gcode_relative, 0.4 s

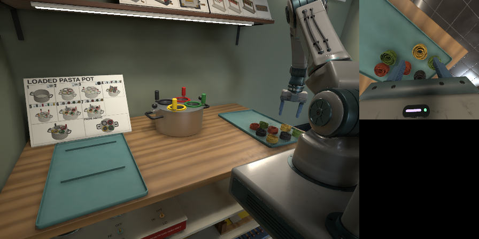R 426 -387 979, -1 0 -100, -77 -64 0, 68. Base. Camera -141 531 1308, 83 -42 -38, -44 -90 2

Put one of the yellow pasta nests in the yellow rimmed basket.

G91 G1 X-1.4 Y-3.9 Z-12.1
